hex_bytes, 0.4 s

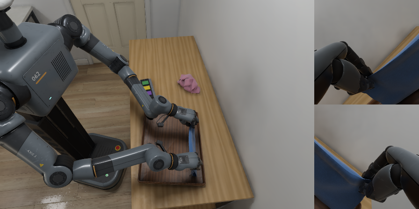R 165 822 260, 43 90 -2, 90 -43 10, 0, tips 17 35 123, 24 49 125, 6 46 124, -14 42 56. L 175 822 459, 43 90 -2, -88 43 19, 0, tips 16 -36 125, 24 -51 125, 6 -49 125, -14 -43 57. Base. Camera 953, -1 81 59, 100 1 0

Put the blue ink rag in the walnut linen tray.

8266AF8077747DA7FBFFF80080080080080080080080080080080080082C9517FF89F7FA7F8FFF800800800800800800800800800800800800800800800
